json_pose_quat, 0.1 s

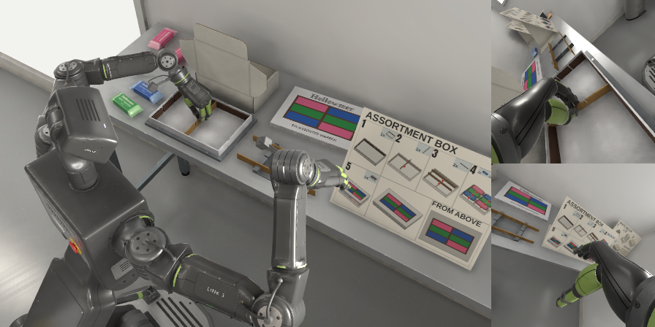R 408 -369 299, 0 0 -100, 100 0 0, 96, tips 15 -12 123, 21 106 124, 4 106 125, -13 107 122, -28 104 102. L 511 240 28, 6 -1 -100, -24 97 -3, 0, tips 14 -42 124, 23 -54 125, 6 -54 125, -10 -43 56, -22 -42 51. Base. Camera -198 -866 1329, 40 50 -76, 75 -66 -3
{"right": {"position": [0.408, -0.369, 0.299], "rotation": [0.001, -0.707, -0.707, 0.000], "gripper": 0.096, "thumb": [0.015, -0.012, 0.123], "index": [0.021, 0.106, 0.124], "middle": [0.004, 0.106, 0.125], "ring": [-0.013, 0.107, 0.122], "little": [-0.028, 0.104, 0.102]}, "left": {"position": [0.511, 0.240, 0.028], "rotation": [0.030, -0.123, 0.992, -0.009], "gripper": 0.000, "thumb": [0.014, -0.042, 0.124], "index": [0.023, -0.054, 0.125], "middle": [0.006, -0.054, 0.125], "ring": [-0.010, -0.043, 0.056], "little": [-0.022, -0.042, 0.051]}, "base": [0.000, 0.000, 0.000]}

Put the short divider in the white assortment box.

{"left": {"position": [0.511, 0.240, 0.027], "rotation": [0.029, -0.123, 0.992, -0.009], "thumb": [0.013, -0.042, 0.124], "index": [0.023, -0.054, 0.126], "middle": [0.006, -0.053, 0.125], "ring": [-0.010, -0.044, 0.055]}}
